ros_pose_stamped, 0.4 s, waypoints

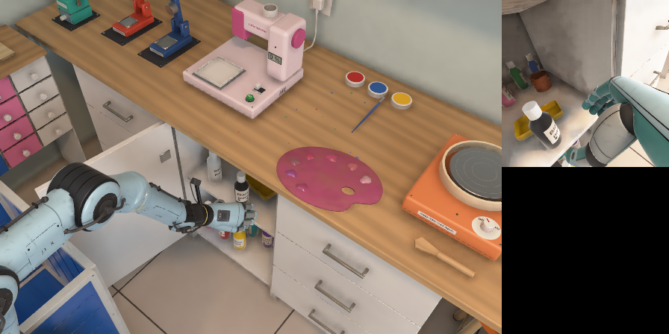R 191 734 117, -34 57 -74, 86 51 0, 75, tips 18 9 148, 25 102 150, 5 102 149, -15 103 145, -33 105 130. Camera 802 67 1365, -41 50 -76, 77 63 0
pose: {position: {x: 0.1907, y: 0.7336, z: 0.1172}, orientation: {x: -0.464, y: -0.810, z: -0.176, w: 0.311}}
gripper: {position: 0.0747}
thumb: {thumb_x: 0.0182, thumb_y: 0.0095, thumb_z: 0.1482}
index: {index_x: 0.0249, index_y: 0.1022, index_z: 0.1495}
middle: {middle_x: 0.0048, middle_y: 0.1018, middle_z: 0.1492}
ring: {ring_x: -0.0148, ring_y: 0.1029, ring_z: 0.1447}
little: {little_x: -0.0327, little_y: 0.1051, little_z: 0.1301}

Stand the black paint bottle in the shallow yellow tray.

pose: {position: {x: 0.1498, y: 0.8054, z: 0.0842}, orientation: {x: -0.412, y: -0.720, z: -0.276, w: 0.485}}
gripper: {position: 0.0748}
thumb: {thumb_x: 0.0182, thumb_y: 0.0095, thumb_z: 0.1475}
index: {index_x: 0.0249, index_y: 0.1028, index_z: 0.1495}
middle: {middle_x: 0.0048, middle_y: 0.1016, middle_z: 0.1491}
